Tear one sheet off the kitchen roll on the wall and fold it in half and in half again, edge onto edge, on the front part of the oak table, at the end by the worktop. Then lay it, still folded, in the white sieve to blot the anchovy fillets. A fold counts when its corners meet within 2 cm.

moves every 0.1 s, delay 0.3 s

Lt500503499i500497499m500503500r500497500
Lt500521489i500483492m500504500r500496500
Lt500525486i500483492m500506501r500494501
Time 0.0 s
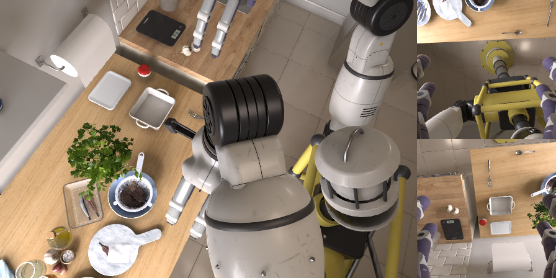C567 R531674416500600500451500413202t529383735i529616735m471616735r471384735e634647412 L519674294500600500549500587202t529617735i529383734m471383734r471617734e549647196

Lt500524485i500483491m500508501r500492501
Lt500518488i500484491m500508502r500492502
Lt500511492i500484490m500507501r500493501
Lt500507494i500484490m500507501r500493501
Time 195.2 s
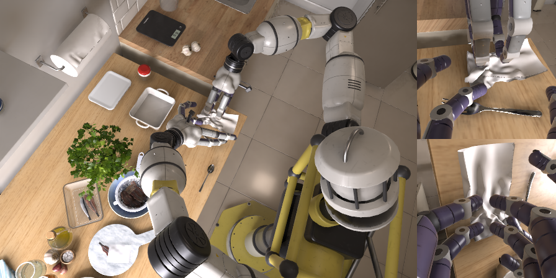C567 R542822419480588457462453420011t529481734i529518735m471518735r471482735e670747495 L528819406553556564579495439202t529668703i529422735m471489734r471633727e503703258

Rt500496502 L496502501m500489504
L497501501m500490503
L497498501
Rt500497502 L498493501m500494502
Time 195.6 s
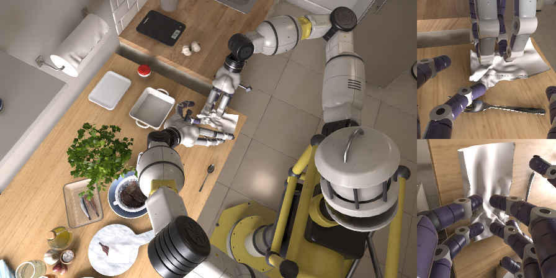C567 R542822419480588458462453420010t530482734i529518735m471518735r471482735e670747495 L526818406553556564579495439202t529668703i529422735m471487735r471633727e503704259

L499486501m500502500
L499481501m500507498
L500482505m500507498
Rt499496501 L502485509m500505498
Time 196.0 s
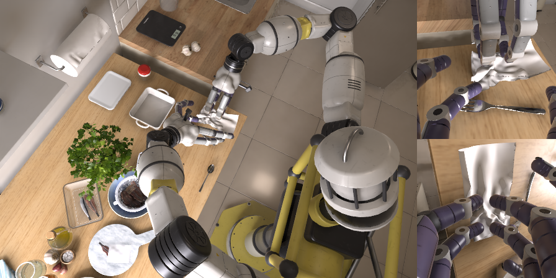C567 R542822419480588457462453420010t530483735i529518735m471518735r471482735e670747495 L525816407553556564579495439202t529668703i529422735m471479737r471633727e504703259

L503493507
L501498502
hold
L499500500
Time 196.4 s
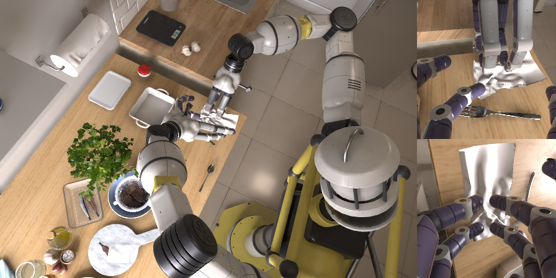C567 R542822419480588457462453420009t529483734i529518735m471518735r471482735e670747495 L525809409553556564579495439202t529668703i529422735m471486735r471633727e507698259

L501501502
L502501506
L504502510
Rt500496502 L504505510
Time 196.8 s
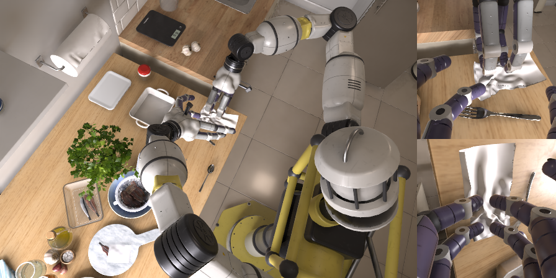C567 R542822419480588457462453420010t529483734i529518735m471518735r471482735e670747495 L525809409553556564579495439202t529667703i529422735m471487735r471633727e507698259

L503507507
L501508503
L500509500
L499509498
